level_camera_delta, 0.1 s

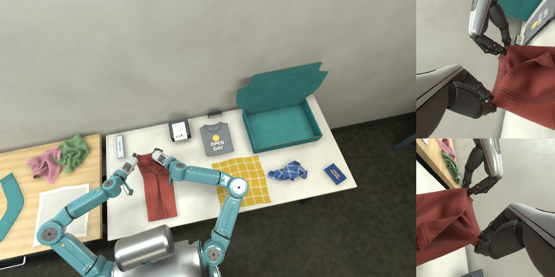R -316 1178 470, -17 81 57, -82 -43 37, 1, tips 14 34 125, 20 49 125, 3 51 127. L -448 1179 440, -13 81 58, -55 43 -72, 0, tips 16 -38 125, 22 -51 126, 3 -48 125. Base. Camera 1344, -5 90 42, 100 5 0

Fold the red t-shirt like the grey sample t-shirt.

R500500500500500500499t503522492i499487494m501492496 L500500500t501481493i497514495m501505497 B492500501
